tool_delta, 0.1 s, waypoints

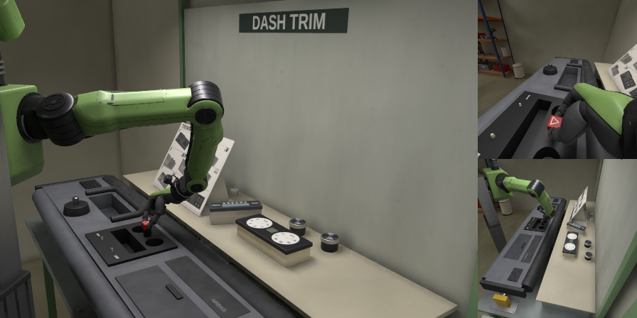R -276 563 1270, -45 85 -27, -54 -2 84, 11, tips 15 28 124, 15 63 125, 6 45 63, -11 43 55. Base. Camera 1505, 0 27 96, 100 -1 0

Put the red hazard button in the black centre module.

R495500509501500500489t502520494i504481494m500500500r500500500 B500500500
